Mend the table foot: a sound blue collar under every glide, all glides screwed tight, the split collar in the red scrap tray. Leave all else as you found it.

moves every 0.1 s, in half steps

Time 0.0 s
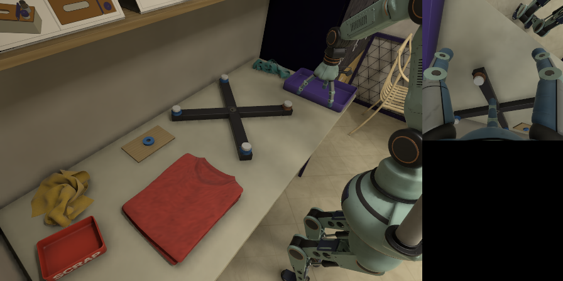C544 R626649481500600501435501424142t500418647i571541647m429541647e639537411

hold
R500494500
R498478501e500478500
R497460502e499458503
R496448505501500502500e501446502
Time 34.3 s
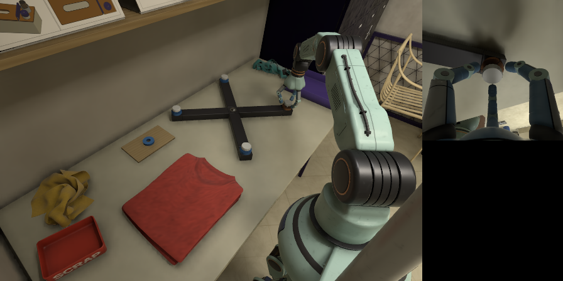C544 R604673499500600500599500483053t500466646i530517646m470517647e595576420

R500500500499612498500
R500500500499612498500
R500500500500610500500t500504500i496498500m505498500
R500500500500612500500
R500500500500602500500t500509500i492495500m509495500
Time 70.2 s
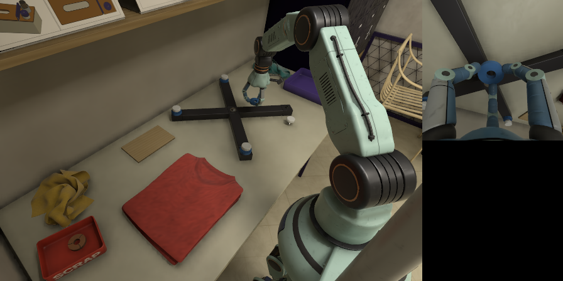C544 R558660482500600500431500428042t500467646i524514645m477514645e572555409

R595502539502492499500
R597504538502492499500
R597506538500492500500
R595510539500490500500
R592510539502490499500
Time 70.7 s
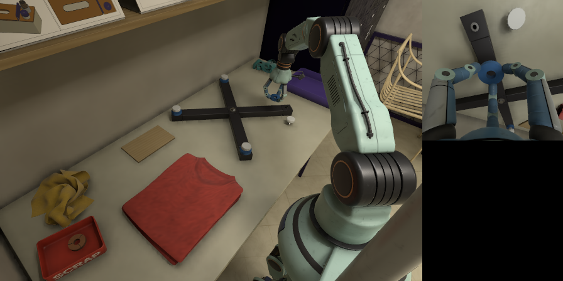C544 R586662494499600500438499422042t500467646i524514645m477514645e585564415

R578510532502492499500
R559510522502492499500
R533512513
R511512505
R501508502
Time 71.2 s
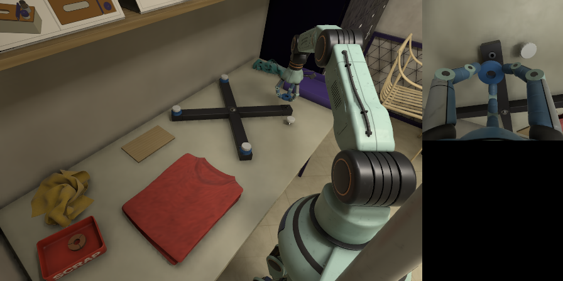C544 R600665499500600500442500418042t500467646i524514645m477514645e592571418

R498506501
hold
hold
hold
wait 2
R514524495
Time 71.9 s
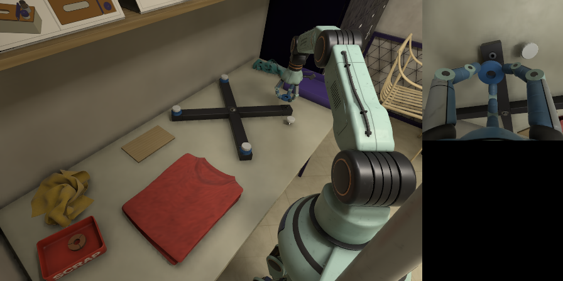C544 R600666499500600501442500418042t500467646i524514645m477514645e592572419

R526546492
R523546494
R511534498
R503524498
R502518499
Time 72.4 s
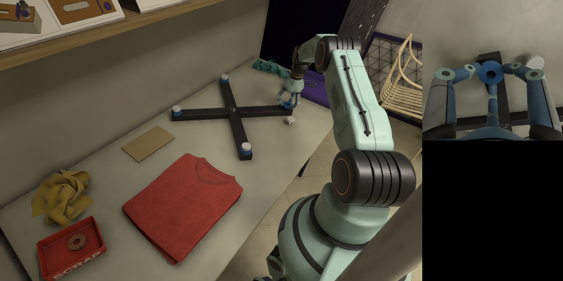C544 R604676498500600500442500418042t500467646i524514645m477514645e594576420

R500516500
R500514500
R500508500
hold
hold
R500502500498502501500t500505499i493496498m507496498
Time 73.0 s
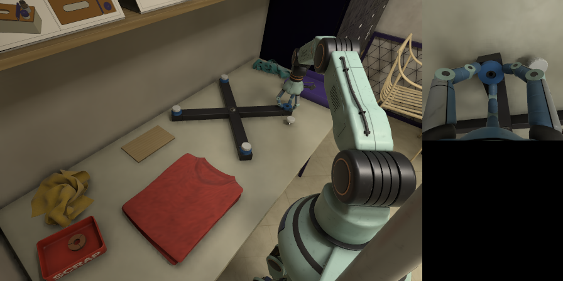C544 R604678498500600501442500419042t500468646i524514645m477514645e594578420

R500500500498504501500t500501500i499500500m501500500
R500502500500504500500t500498500i502501500m498501500
R500502500t500496500i503502500m497502500
Rt500495500i504502500m496502500
hold
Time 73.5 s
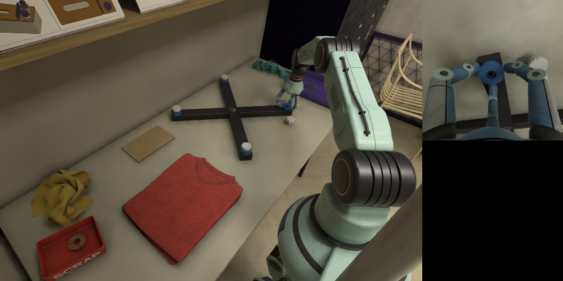C544 R604678498500600500440500420048t500465646i526516646m474516646e594578420

Rt500497500m497501500
R500498500t500501500
R500486500500498500500
R499474496500496500500t500499500i504502500m495502500
R500468478500490500500
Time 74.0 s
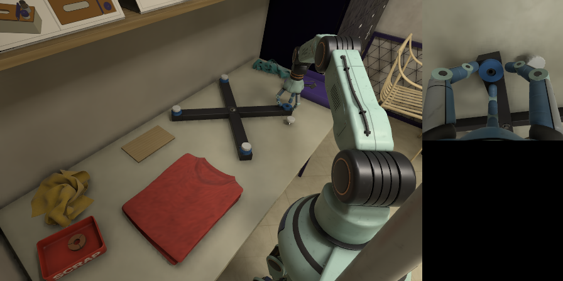C544 R603675498500600500441500419054t500463646i530517646m470517646e594576420

R501466458500482500500t500496501i506503501m494503501
R501474434500478500500
R501484417499478498500
R501490424499478498500t500499500
R499496442498480501500m499501500
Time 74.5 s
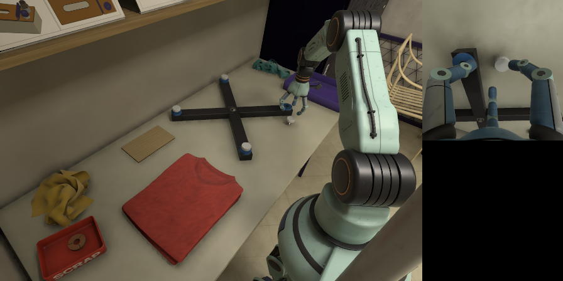C544 R604670483500600501456501410065t500459647i535520647m465520647e593556411

R500506468498488501500
R500510490
R500510500
R498506501
R500504500
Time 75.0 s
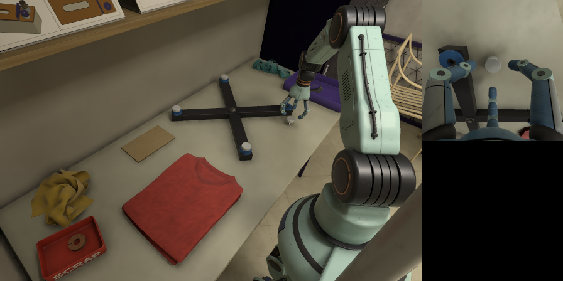C544 R604671477500600500463500407066t500459647i535520647m464521647e593554410

hold
hold
hold
hold
R502516499t500502499i497498499m503498499
R503534498t500506499i492495498m508495499
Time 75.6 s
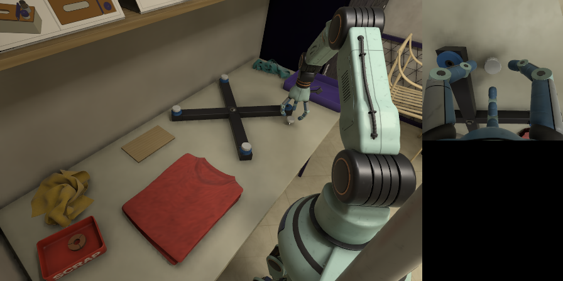C544 R604674477500600500463500407063t500460646i534519646m466520646e594555411

R503534501t500505500i495498500m504498500
R501526502t500504501i498499501m503498501
R500520500t500501500i498499500m502499500
R499518498t500506499i492495498m508495498
R500510500500502500500t500510500i491495500m508495500
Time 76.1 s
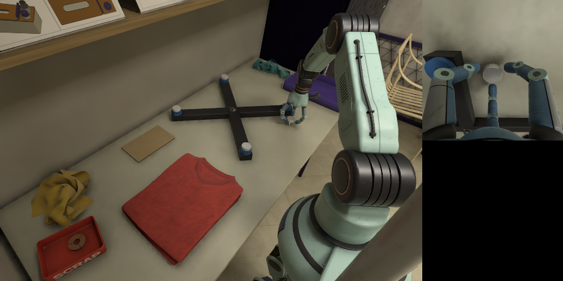C544 R604681477500600500462500407046t500468646i526515646m474515645e594560413

R500504500500504500500t500511501i491495501m509495501
Rt500511501i492496501m508495501
Rt500501499i497498499m503498499
Rt500506496i491494495m509494495
Rt500511494i485491491m515491491
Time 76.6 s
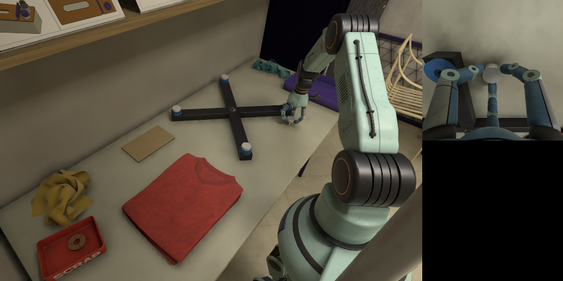C544 R604681477500600500461500408035t500474646i521512646m478512646e594560413

hold
hold
R500482500
R501466502i487493494m514493494
R499458503
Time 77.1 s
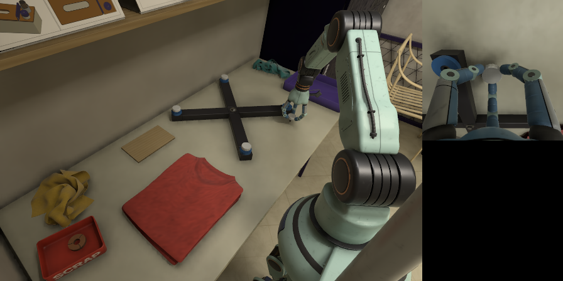C544 R604676477500600500461500408034t500474646i521512646m478512646e594558412

R499458506500498500500
R496454527500496500500
R492456549500496500500
R487466570500494500500
R487480580500494500500
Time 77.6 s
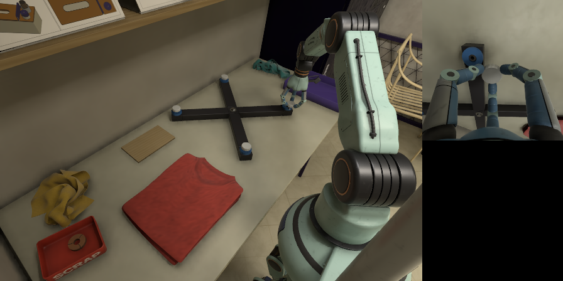C544 R602666486500600500464500407034t500474646i521512646m478512646e593559413

R488490571500494500500
R492498552500496500500
R496506529
R498510508
R498508501
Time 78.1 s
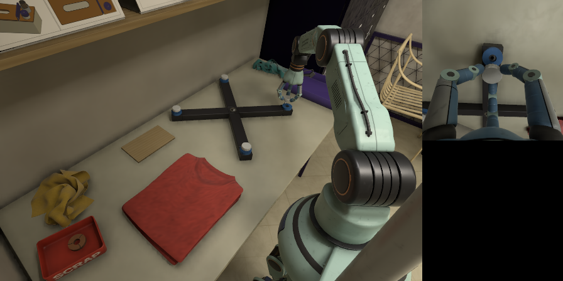C544 R601666498500600500467500406034t500474646i521512646m478513646e593571418

R500506500
Rm513491494
hold
hold
R500500500500498500500
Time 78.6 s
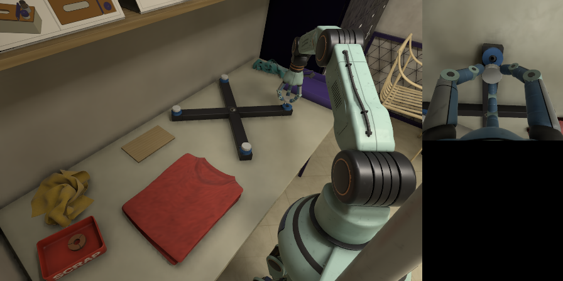C544 R601666498500600500467500406034t500474646i521512646m478512646e593571418

hold
hold
R513510501
R524518503
R519520504
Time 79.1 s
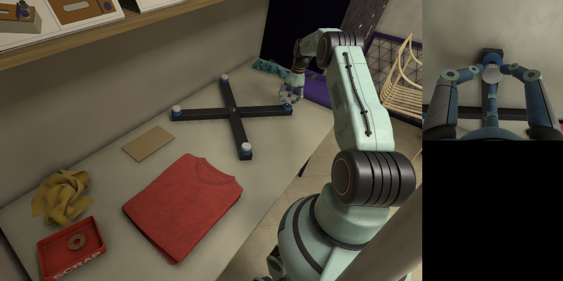C544 R604669499500600500468500405034t500474646i521512646m478512646e594573419

R507514503
R501512502
R500512500
R500512500
R500510500
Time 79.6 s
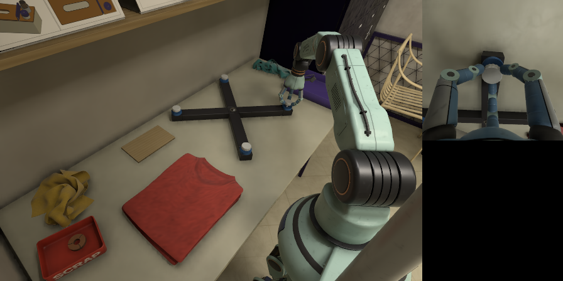C544 R604672499500600500468500405034t500475646i520513646m478513646e595575420

R500506500
Ri487491493m514491493
hold
hold
R500504500500512500500
R500504500500528500500
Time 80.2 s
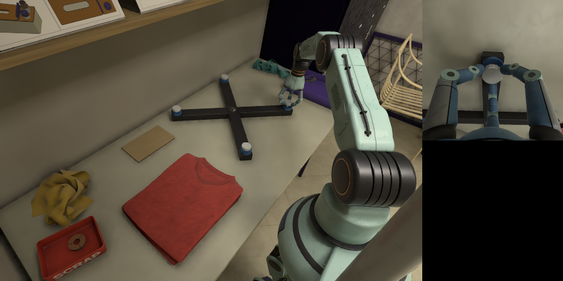C544 R604672499500600501462501408034t500475646i521512645m478513646e595575420

R500504500498562501500
R500504500498594501500
R500504500498608501500
R500504500500610500500
R501504502499612498500
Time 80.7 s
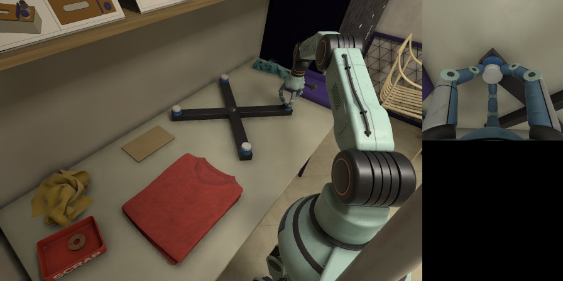C544 R604672499500600501404501471034t500475646i521512645m478513646e595575419

R501504502497612499500
R500504500498612501500
R502504499500612500500
R502504499500612500500
R502504499500612500500
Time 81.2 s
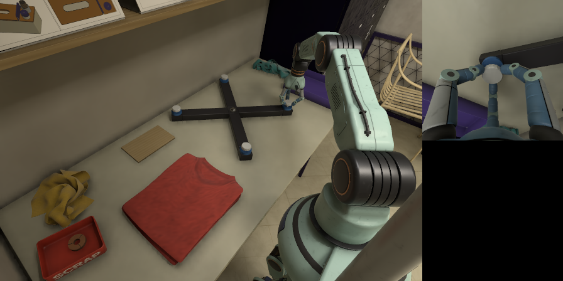C544 R604672499501600500426500567034t500475645i521512645m478514646e594575420

R502504499500612500500
R502504499498612501500
R502504499498612501500m513489493
R502504499500614500500
R502504499500612500500
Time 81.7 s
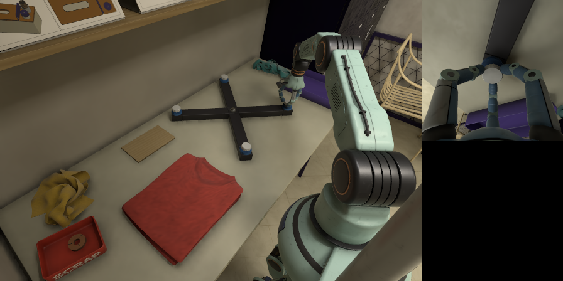C544 R604672499500600500520500598034t500475645i521512645m479513646e595576420

R502504499500610500500
R502504499500610500500
R501504497500614500500t500509496i485493493
R501504497499612498500
R501504497499612498500
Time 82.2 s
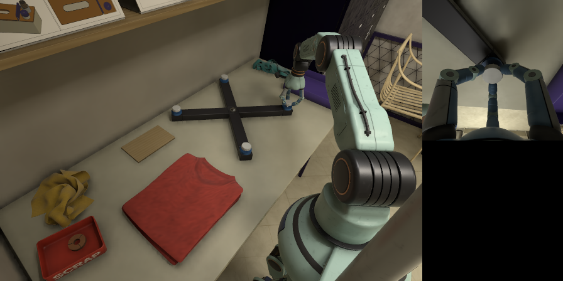C544 R604672499500600500590500543034t500475645i521512645m479513645e595576420

R499504498500612500500
R499502498500612500500
R499502498499612498500
R499504498499612498500
R499504498500610500500
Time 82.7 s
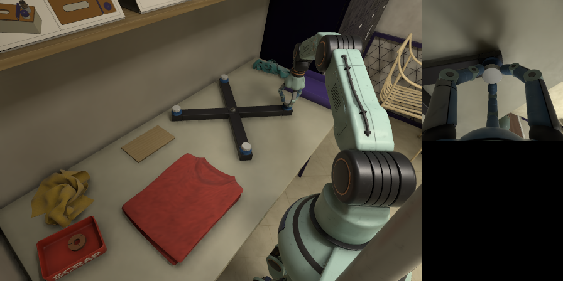C544 R604673499500600500577500436034t500475645i521512645m478513645e595576420

R500502500500612500500
R500502500498612501500
R498502501498604501500
R498502501499566498500
hold
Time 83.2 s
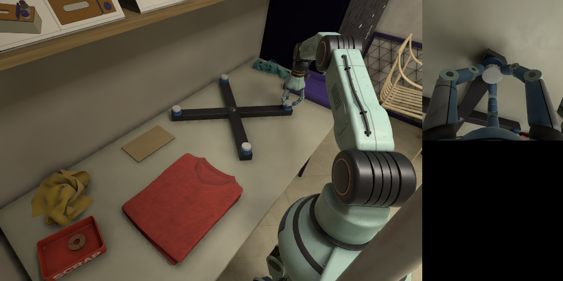C544 R604673499500600500508500400034t500475645i521512645m478513646e595576420

R500502500500504500500
hold
hold
R498502501500494500500t500507498i490495496m510492495
R498502501500482500500t500502500i496498499m504497499
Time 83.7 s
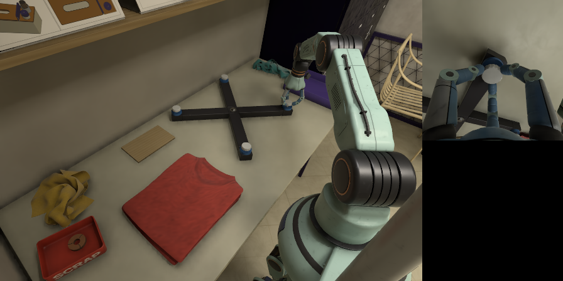C544 R604673499500600500508501400034t500474645i521512645m478512646e595575420

R500502500500446500500t500499500i501500500m499501500
R500502500500408500500t500497500i503501500m498502500
R498504501500392500500t500495500i505502500m496503500
R498502501500390500500t500493500i507503500m494504500
R500498500500388500500t500495501i506503501
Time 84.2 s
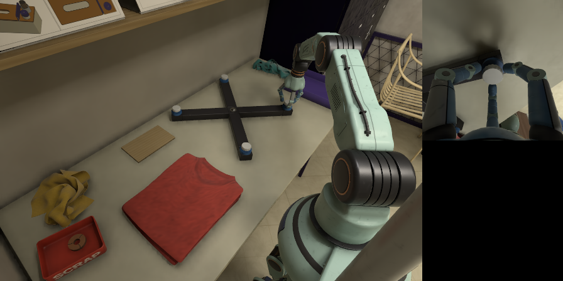C544 R604673499500600500582500443048t500467646i527516646m472516646e595576420

R500498500500388500500m497502501
R501500502500388500500
R500500500501388502500
R500500500501388502500
R500498500500388500500
